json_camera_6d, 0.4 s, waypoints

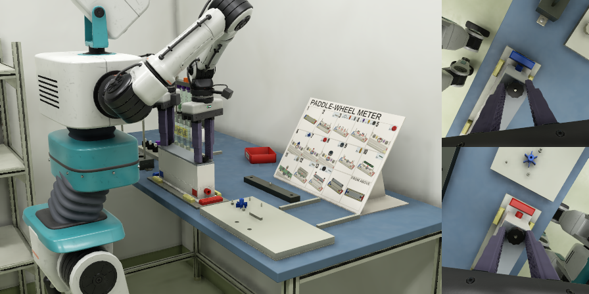R -51 28 1589, 1 97 25, -64 19 -74, 37. L -178 -21 1791, 1 97 24, 36 -23 91, 37. Base. Camera 550, -1 -97 -24
{"right": {"position": [-0.051, 0.028, 1.589], "rotation": [0.765, 0.151, -0.626, -0.644, 0.193, -0.741], "gripper": 0.037}, "left": {"position": [-0.178, -0.021, 1.791], "rotation": [-0.934, -0.077, 0.348, 0.356, -0.228, 0.906], "gripper": 0.037}, "base": [0.000, 0.000, 0.000]}

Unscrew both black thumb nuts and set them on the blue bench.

{"right": {"position": [-0.051, 0.028, 1.589], "rotation": [0.872, 0.113, -0.475, -0.489, 0.217, -0.845], "gripper": 0.023}, "left": {"position": [-0.178, -0.021, 1.791], "rotation": [-0.985, -0.032, 0.168, 0.171, -0.239, 0.956], "gripper": 0.023}, "base": [0.000, 0.000, 0.000]}
